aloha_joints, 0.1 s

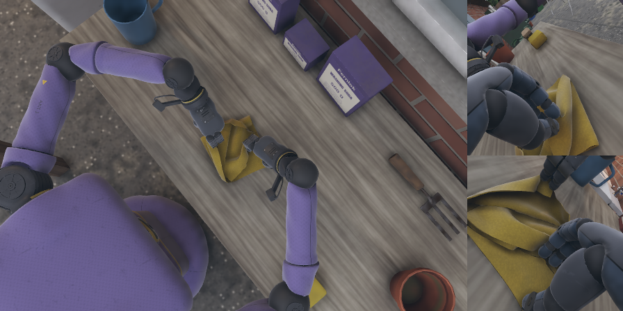R joints 100 18 -76 70 107 -71 -43, 610 -23 16, 0 2 -100, -3 100 2, 48, tips 16 10 106, 26 74 106, 7 74 106. L joints 102 41 -76 97 118 -64 -40, 538 95 62, 0 -18 -98, 4 98 -18, 0, tips 17 -33 105, 26 -46 106, 7 -46 106. Torso joints 176. Camera 472 -88 1041, 8 11 -99, 77 -64 -1
[1.778, 0.716, -1.325, 1.697, 2.058, -1.120, -0.700, 0.00, 0.017, -0.033, 0.105, 0.026, -0.046, 0.106, 0.007, -0.046, 0.106, 1.746, 0.321, -1.327, 1.230, 1.862, -1.241, -0.752, 0.58, 0.016, 0.010, 0.106, 0.026, 0.074, 0.106, 0.007, 0.074, 0.106, 0.176]

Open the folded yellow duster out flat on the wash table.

[1.778, 0.715, -1.325, 1.697, 2.059, -1.120, -0.701, 0.00, 0.017, -0.038, 0.103, 0.026, -0.041, 0.104, 0.007, -0.044, 0.105, 1.742, 0.313, -1.325, 1.221, 1.865, -1.241, -0.752, 0.74, 0.017, 0.001, 0.105, 0.026, 0.076, 0.106, 0.007, 0.084, 0.105, 0.176]
